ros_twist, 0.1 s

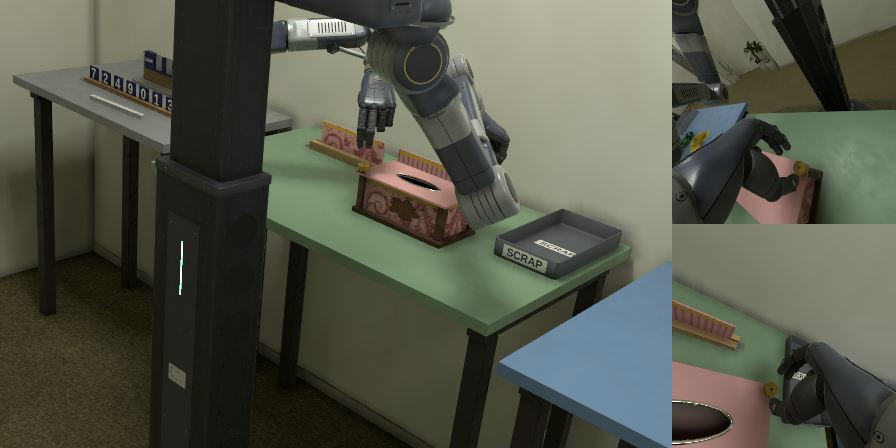R 506 -106 146, 0 0 -100, 96 -29 0, 36, tips 15 21 125, 23 72 125, 6 72 125, -10 40 66, -21 39 60. L 401 116 166, 0 0 -100, 74 67 0, 36, tips 15 -21 124, 24 -72 125, 6 -73 125, -10 -40 66, -22 -39 60. Base. Camera -1058 -1076 764, 70 60 -39, 68 -73 10

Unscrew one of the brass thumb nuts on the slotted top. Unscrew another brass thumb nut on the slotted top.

right_twist: {linear: {x: 0.000, y: 0.000, z: 0.000}, angular: {x: 0.00, y: 0.00, z: 0.00}}
right_gripper: {position: 0.035}
right_thumb: {thumb_x: 0.000, thumb_y: 0.000, thumb_z: 0.000}
right_index: {index_x: 0.000, index_y: 0.000, index_z: 0.000}
right_middle: {middle_x: 0.000, middle_y: 0.000, middle_z: 0.000}
right_ring: {ring_x: 0.000, ring_y: 0.000, ring_z: 0.000}
right_little: {little_x: 0.000, little_y: 0.000, little_z: 0.000}
left_twist: {linear: {x: -0.006, y: -0.010, z: -0.046}, angular: {x: -0.03, y: 0.03, z: -0.95}}
left_gripper: {position: 0.037}
left_thumb: {thumb_x: 0.000, thumb_y: 0.000, thumb_z: 0.000}
left_index: {index_x: 0.000, index_y: 0.000, index_z: 0.000}
left_middle: {middle_x: 0.000, middle_y: 0.000, middle_z: 0.000}
left_ring: {ring_x: 0.000, ring_y: 0.000, ring_z: 0.000}
left_little: {little_x: 0.000, little_y: 0.000, little_z: 0.000}
cmd_vel: {linear: {x: 0.000, y: 0.000}, angular: {z: 0.00}}
